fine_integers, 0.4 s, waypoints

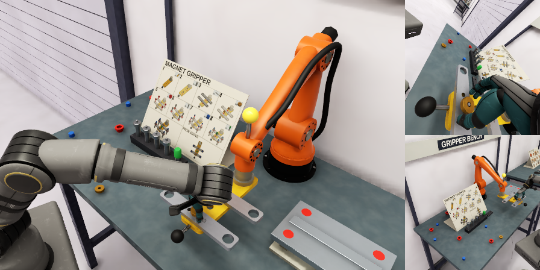R 466 -149 173, 1 0 -100, 31 95 0, 46, tips 13 10 104, 18 69 105, 3 69 105. Base. Camera 204 -597 782, 42 68 -60, 86 -52 1
46610,-14940,17315,4990,30968,18,4641,1273,986,10418,1779,6863,10500,348,6912,10499,0,0,0

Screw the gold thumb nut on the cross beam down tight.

46489,-15013,17249,626,31359,9,4659,1254,972,10485,1780,6859,10498,350,6905,10503,-19,0,-1
